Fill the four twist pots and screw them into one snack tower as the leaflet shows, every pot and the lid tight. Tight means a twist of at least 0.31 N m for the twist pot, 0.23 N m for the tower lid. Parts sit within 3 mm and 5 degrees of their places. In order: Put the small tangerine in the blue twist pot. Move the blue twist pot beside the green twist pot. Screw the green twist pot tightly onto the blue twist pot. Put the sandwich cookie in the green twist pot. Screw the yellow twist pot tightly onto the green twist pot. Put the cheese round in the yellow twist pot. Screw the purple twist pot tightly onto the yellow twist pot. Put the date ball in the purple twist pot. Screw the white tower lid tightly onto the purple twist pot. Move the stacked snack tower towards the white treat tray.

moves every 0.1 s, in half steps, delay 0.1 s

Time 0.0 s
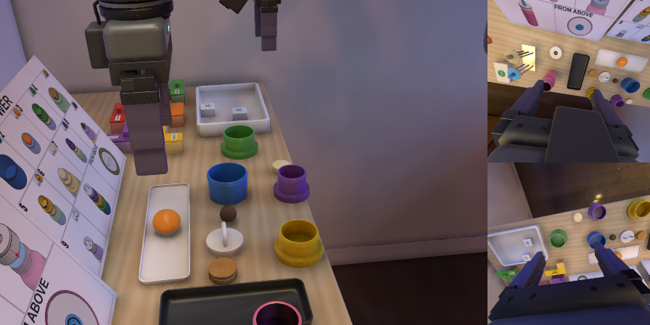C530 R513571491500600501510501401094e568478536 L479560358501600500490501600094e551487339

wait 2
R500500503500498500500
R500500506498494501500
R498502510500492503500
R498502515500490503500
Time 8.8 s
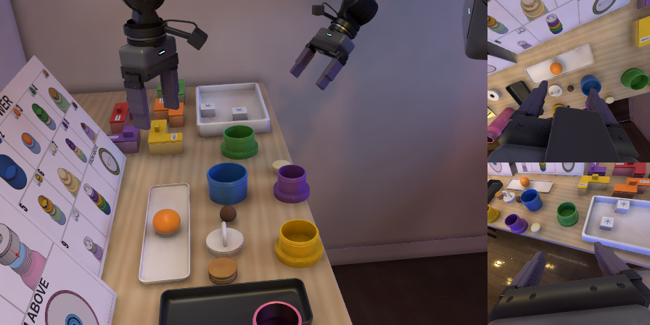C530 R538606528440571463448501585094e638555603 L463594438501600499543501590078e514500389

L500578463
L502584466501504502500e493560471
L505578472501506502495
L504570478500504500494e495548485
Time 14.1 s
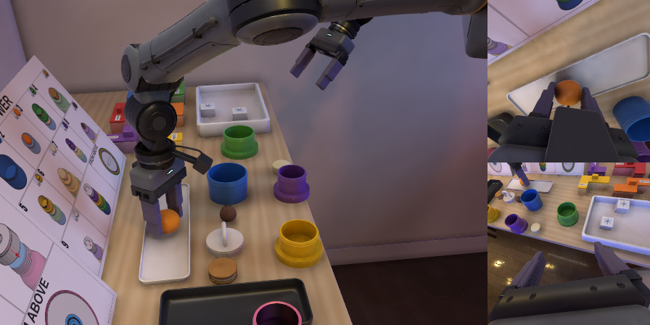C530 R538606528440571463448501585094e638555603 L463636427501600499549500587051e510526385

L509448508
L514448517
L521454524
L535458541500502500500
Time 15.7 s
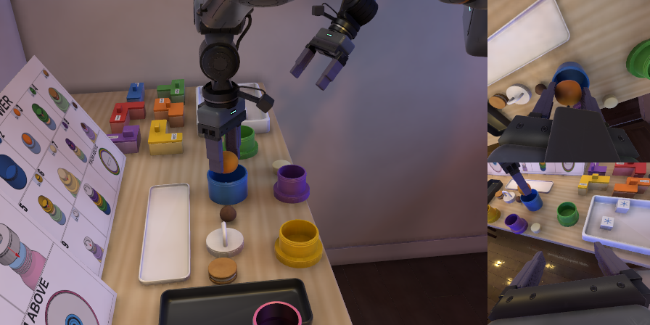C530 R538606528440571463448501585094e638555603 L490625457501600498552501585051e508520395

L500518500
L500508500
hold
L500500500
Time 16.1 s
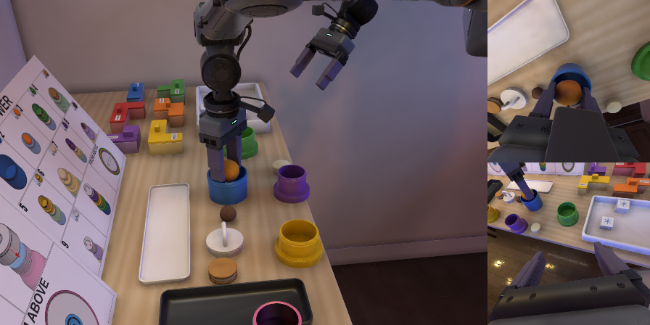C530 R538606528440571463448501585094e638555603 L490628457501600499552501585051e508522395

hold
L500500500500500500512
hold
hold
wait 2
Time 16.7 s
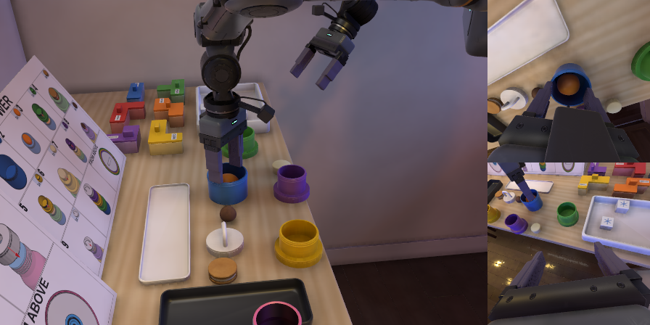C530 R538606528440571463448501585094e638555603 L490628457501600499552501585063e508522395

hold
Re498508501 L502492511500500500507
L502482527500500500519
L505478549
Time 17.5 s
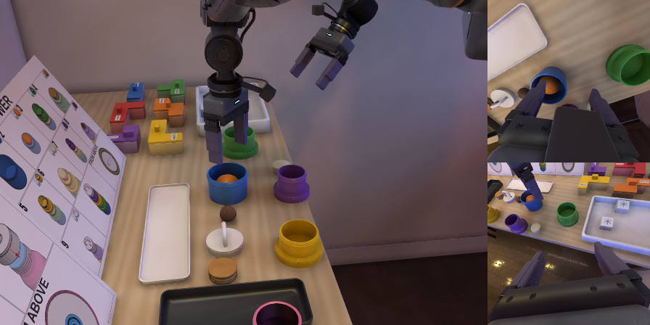C530 R538606528440571463448501585094e638556603 L492623474501600498552501586090e508521413

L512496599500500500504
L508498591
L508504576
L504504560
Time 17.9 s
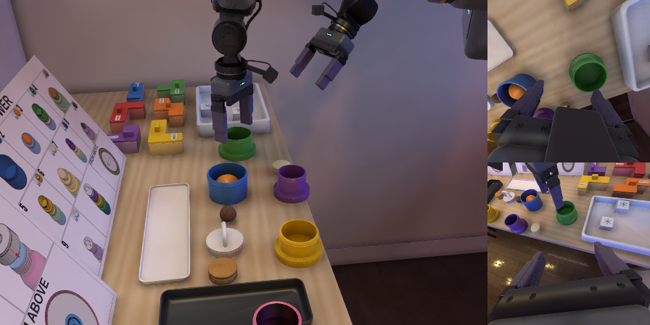C530 R538606529440571463448501585094e638556603 L494622493501600498552501586094e510522428

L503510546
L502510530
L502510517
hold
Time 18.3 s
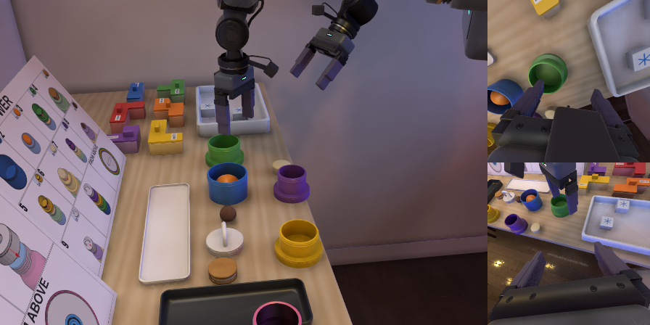C530 R538606529440571463448501585094e638556603 L495624504501600498552501585094e513525439

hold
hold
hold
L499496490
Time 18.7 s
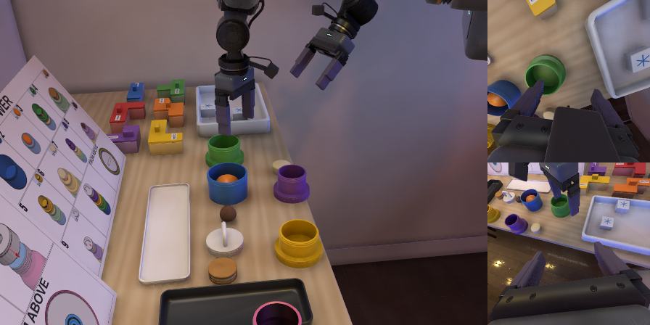C530 R538606528440571463448501585094e638556603 L495625505501600499552501585094e514525440

L499490477
L494488460
L492488446
L492490433
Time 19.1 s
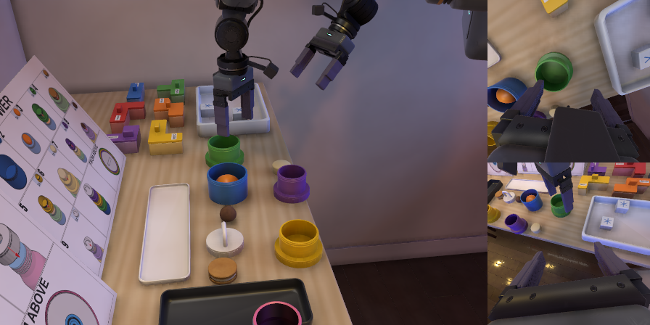C530 R538606529440571463448501585094e638556603 L494623498501600499552501585094e512524434

L491494423e484484427
L490498419
L489498417500500500500
L491500420
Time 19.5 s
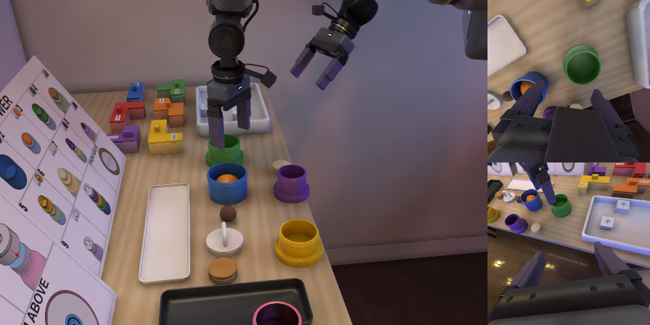C530 R538606528440570463448501585094e638555603 L492622481501600499552501585094e508521418

L491500423e499490432
L492500433
L493500443
L499510453
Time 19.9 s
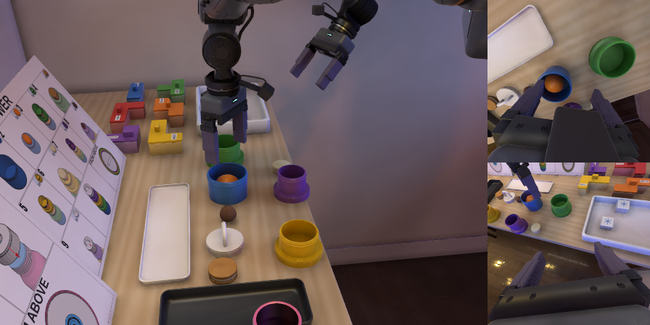C530 R538606528440571463448501585094e638555603 L490621465501600499552500585094e508519402

L502516466
L502516477
L501510486
L499506493
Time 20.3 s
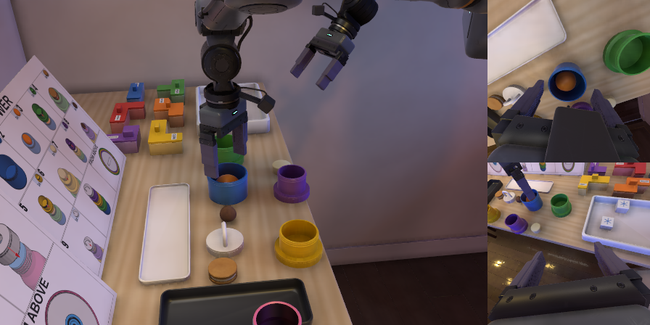C530 R538606528440571463448501585094e638555603 L490624458501600499552501585094e508521395

hold
hold
hold
L500504500
L502512499
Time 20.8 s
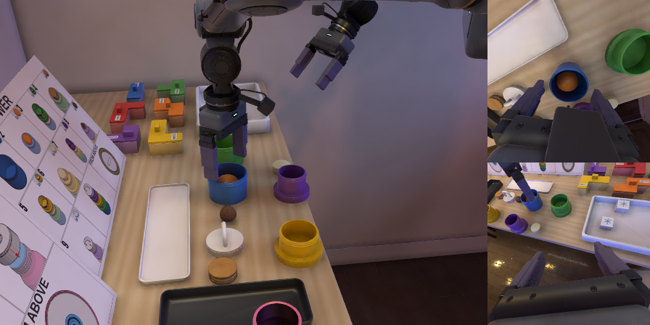C530 R538606528440571463448501585094e638555603 L490625457501600499552501585094e508521394

L502522499
L502528499
L503530500
L501528502
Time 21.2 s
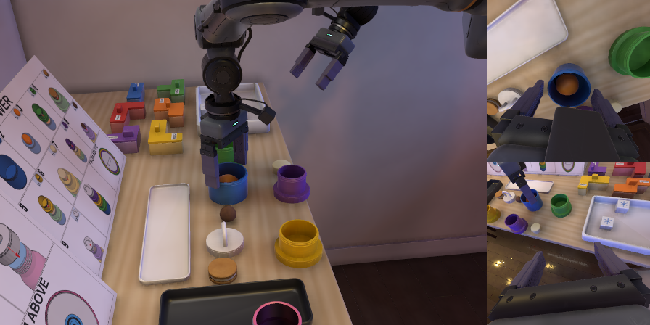C530 R538606528440571463448501585094e638555603 L491630457501600499552501585094e508524395

L498522501e499506508
L498514501
L498506501
hold
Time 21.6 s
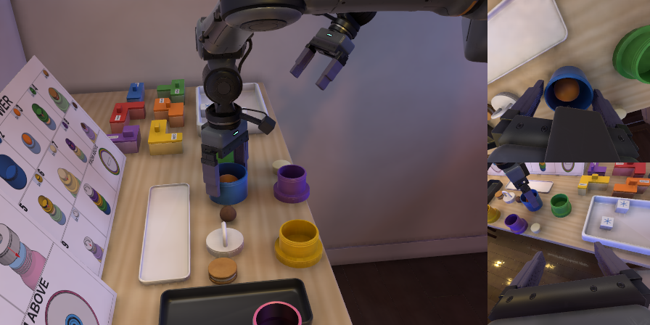C530 R538606528440570463448501585094e638556603 L491634457501600499552501585094e508526397

hold
hold
L502500499500500500496
hold
L500500500
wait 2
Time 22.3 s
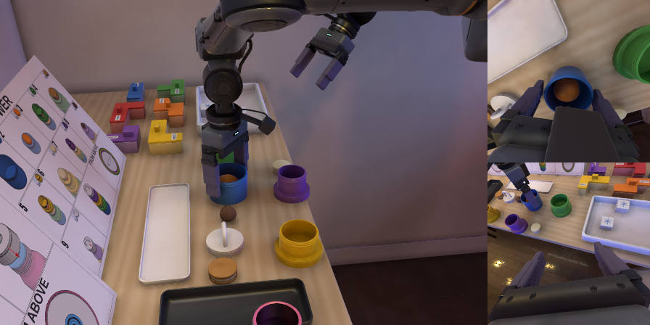C530 R538606528440571463448501585094e638556603 L491634457501600499552501585094e508526397

L500500500500500500496
hold
L500500500500500500496
hold
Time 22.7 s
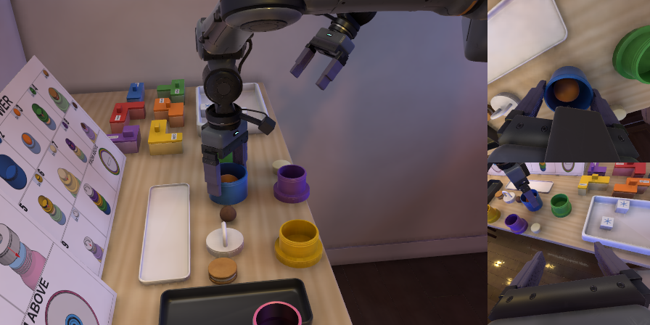C530 R538606528440571463448501585094e638556603 L491634457501600499552501585086e508526397

L500500500500500500496
hold
L500500500500500500496
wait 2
R499504496498502501500 L498484501
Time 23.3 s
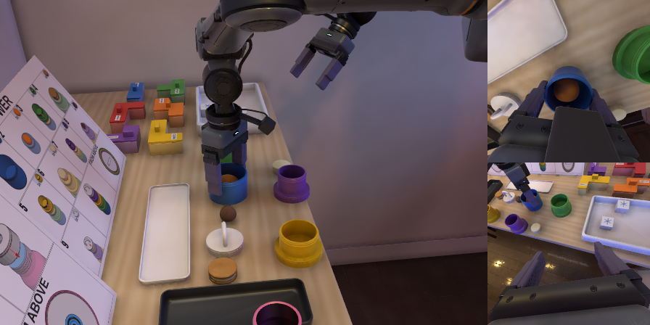C530 R538606528440571463448501585094e638556603 L491634457501600499552501585080e508526397

R496510493497504505500 L500468503
R495518488495506510500 L501454504
R497522487493508514500 L504448507
R497526487492510515500 L506452519
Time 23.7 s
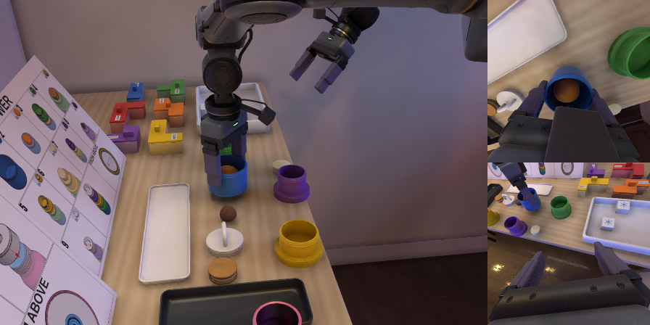C530 R537609526435566463451501587094e641559602 L491627458501600499552500586080e508521395

R494528487493510517500 L511462531
R493528485492510518500 L522468547e497480537
R496526483492512518500 L531472560
R497528484492512518500 L539480569
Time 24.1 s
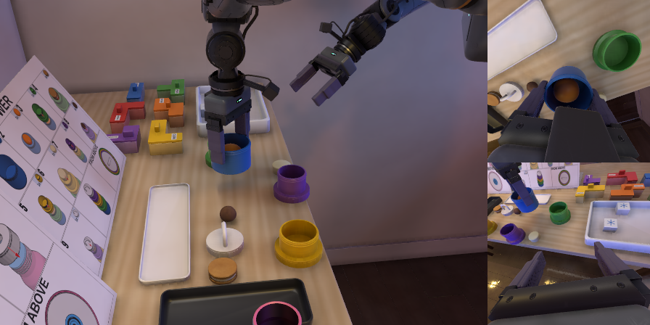C530 R536614524426557464457500590094e645563599 L494619465501600499552501586080e508518400

R497530484493510519500 L543486574
R497526484493510519500 L540492574e502496567
R494526484494510518500 L535498573
R494526484494510518500 L534506579
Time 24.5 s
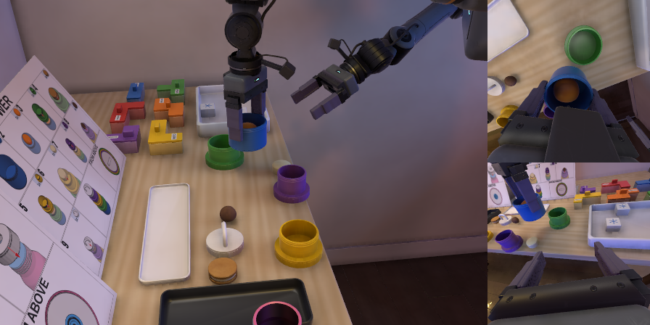C530 R535620520416544468464500593094e650573593 L502616481501600499552501585080e508517414

R497524481493510519500 L536514580
R500522482494510521500 L533520577
R500524482496510520500 L524524567e519516568
R498526483494508518500 L515526548
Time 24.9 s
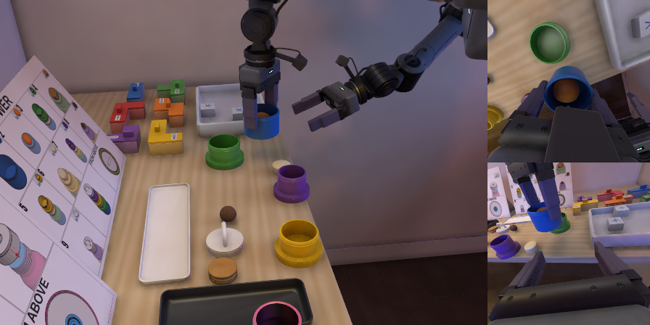C530 R534626516408529473472500596094e652584584 L510619498501600498552501585080e511521431

R498526483494508518500 L508528527
R498522483494508518500 L505538515
R500518484496508517500 L505546506
R501512489499506511500 L503540503
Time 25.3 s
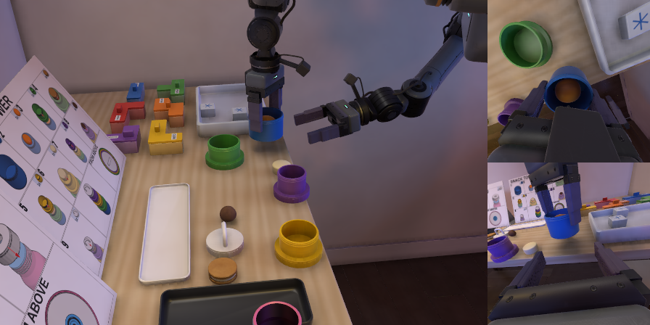C530 R534631513404515478478500597094e654593574 L512626506501600499552501586080e513526439

R501508492499504508500 L500528503
L500520503
L500514500
L500510500
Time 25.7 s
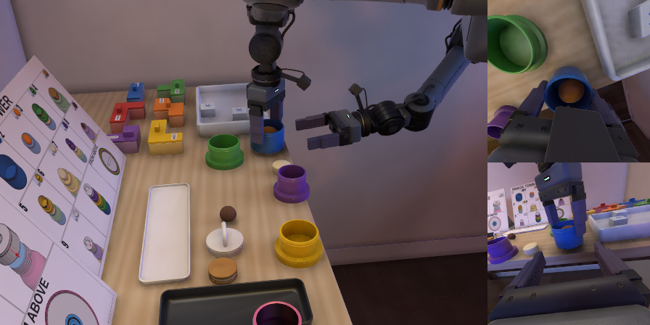C530 R534633511402508481481499598094e654597569 L513633506501600499552501585080e514530441

hold
L498502501
hold
L500500500
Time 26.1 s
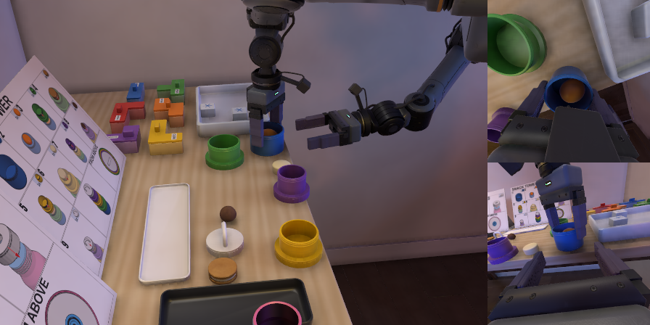C530 R534633511402508481481499598094e654597569 L513634506501600499552501585080e514531441

hold
hold
hold
L500502500500500500514
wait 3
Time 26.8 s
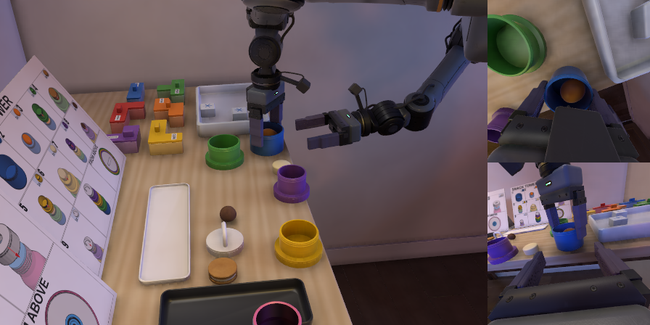C530 R534633511402508481481499598094e654597569 L513635506501600499552501585087e514531441

hold
L500498500
hold
hold
hold
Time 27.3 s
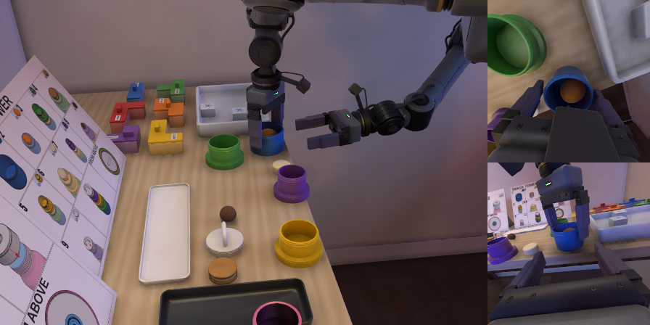C530 R534633511402508481481499598094e654597569 L513635506501600499552501585094e514531441

L500494500
L499486498
L499476498e499478498
Re496494501 L499468498
R492502499 L489460496
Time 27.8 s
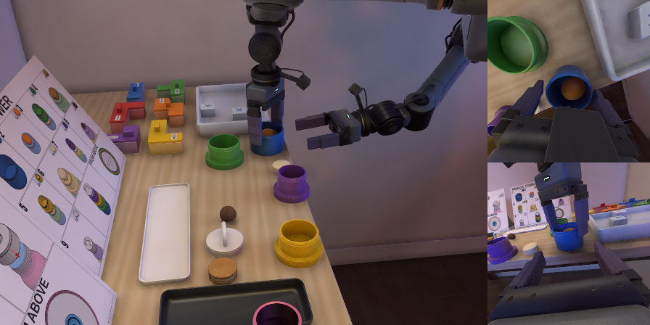C530 R534633511402508481481499598094e654596569 L513631506501600499552501585094e514529441

R480502499 L477456488
R465500493 L459462480
R455504491 L445480474e493480477
R454504490 L440494470
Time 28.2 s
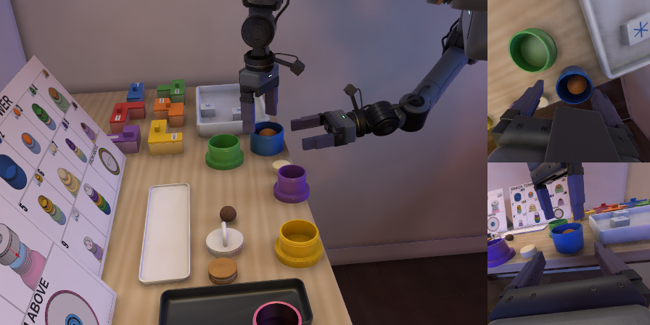C530 R530633510402508481481499598094e650598568 L507623504501600499552501585094e513524437

R457504493 L438500469
R456502496e467504484 L444504472
R456504496 L451508477
R461506494 L461514483
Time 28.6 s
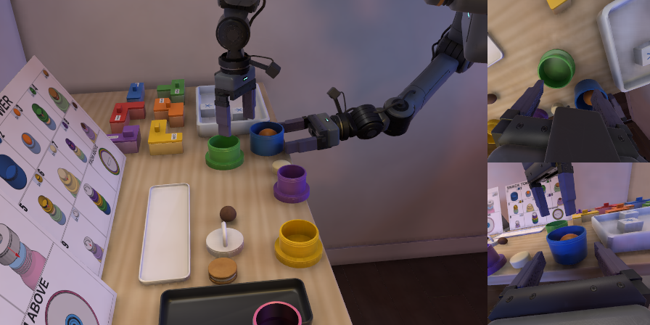C530 R520634508402508481481499598094e643601565 L494622497501600499552501585094e511522432

R465506493 L473520484
R469502495 L482516489
R473502497 L489510494
R482502497 L496506498
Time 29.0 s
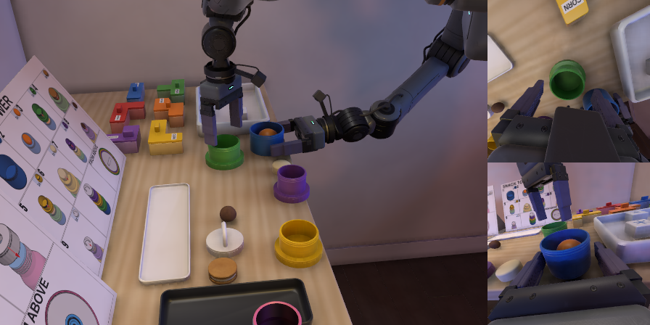C530 R511635507402508481481499598094e637603562 L488626494501600499552501585094e511524431

R489502496
R496500498
hold
hold
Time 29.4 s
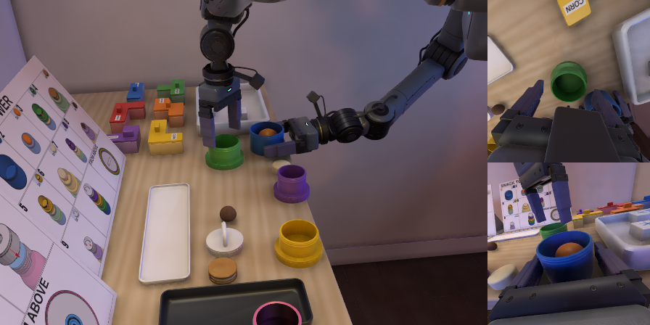C530 R509635507402508481481499598094e635604561 L487626493501600499552501585094e511525431

hold
R500500500500500500491 L500504500
L500510500500500500497
L502518499
L503524500500500500495
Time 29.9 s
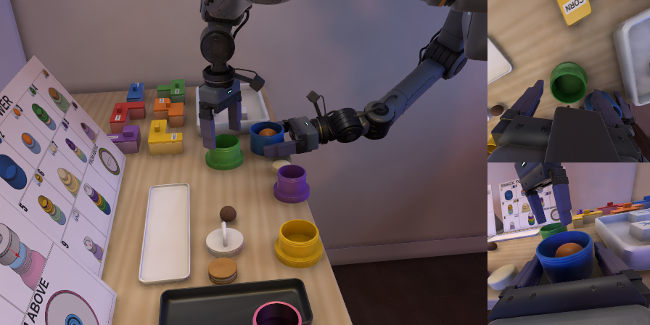C530 R509635507402508481481499598094e635604561 L487628493501600499552501585094e511525431

L503526500500500500505
R500500500500500500491 L503524497
L502518496
L499512498
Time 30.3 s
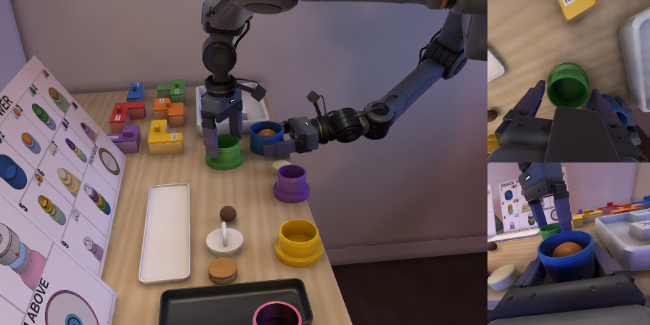C530 R509635507402508481481499598082e635604561 L488634493501600499552501585089e511529432

hold
R500500500500500500491 L500502500500500500503
hold
hold
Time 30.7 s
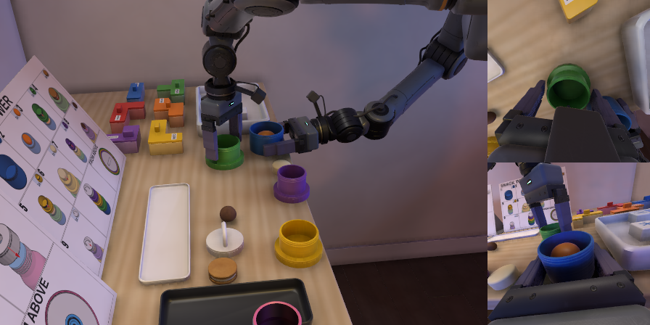C530 R509635507402508481481499598081e635604561 L488635493501600499552501585089e511530432

hold
L500498500500500500503
L500498500500500500496
L500500500
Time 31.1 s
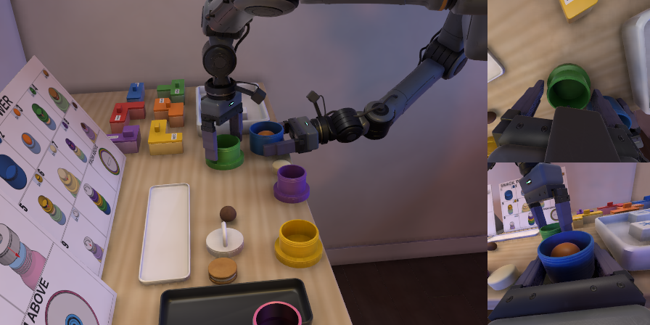C530 R509635507402508481481499598081e635604561 L488634493501600499552501585093e511530432

hold
L500500500500500500505
hold
L500500500500500500497
hold
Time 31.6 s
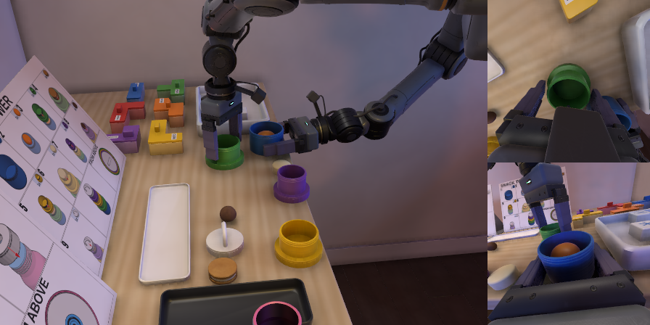C530 R509635507402508481481499598081e635604561 L488634493501600499552501585088e511530432

L500500500500500500497
hold
L500500500500500500497
hold
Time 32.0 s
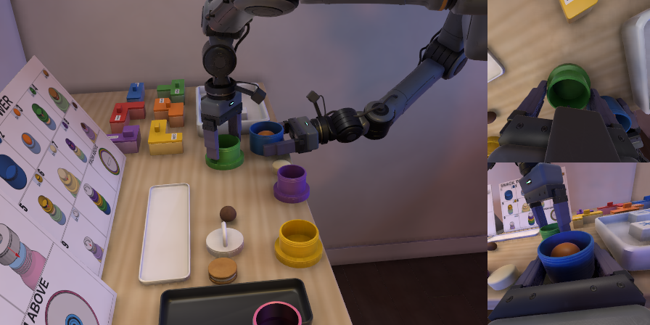C530 R509635507402508481481499598081e635604561 L488634493501600499552501585082e511530432

L500500500500500500497
hold
L500500500500500500497
hold
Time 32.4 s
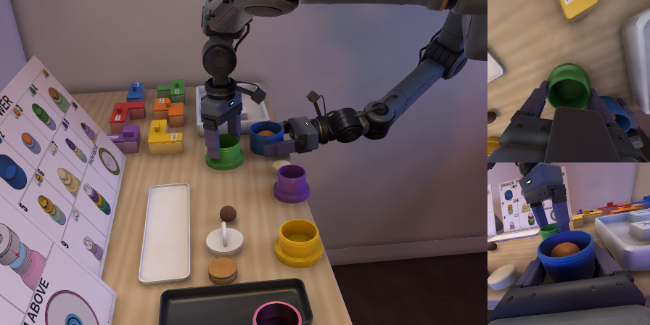C530 R509635507402508481481499598081e635604561 L488634493501600499552501585076e511530432

L500500500500500500497
hold
L500500500500500500497
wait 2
L501492502500500500497
L501480502
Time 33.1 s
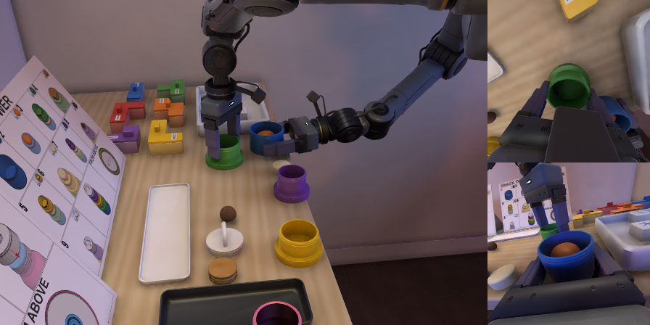C530 R509635507402508481481499598081e635604561 L488634493501600499552501585073e511530432

L500466500
L500456500e499466493
Re500500500 L505446503
L515438508e500464494
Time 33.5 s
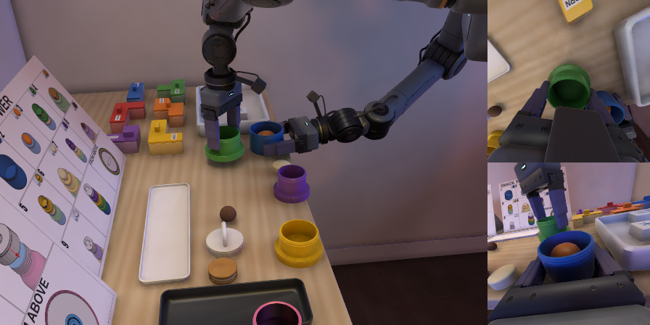C530 R508635507402508481481499598081e635605561 L488626493501600499552501585073e511523430

L524444516500498500500
L540464518500494500500
L555478529500492500500
L564492534499492498500
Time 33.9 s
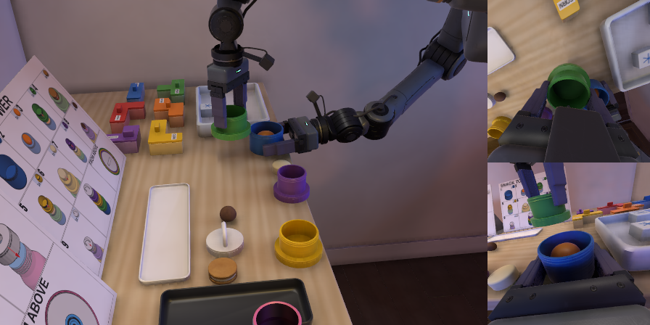C530 R508635507402508481481499598081e635604561 L493616496501600499550501587073e511519430

L563498536499492498500
L556500531500494500500
L545504524500496500500e507500523
L533506519
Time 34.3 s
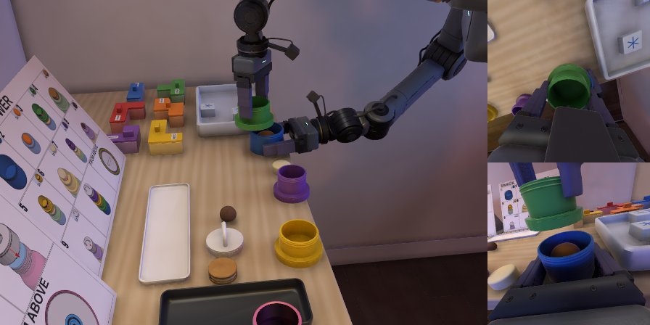C530 R509635507402508481481499598081e635603560 L508615504501600499545501589073e513520437

L520512514
L515516508
L510514505
L504510502
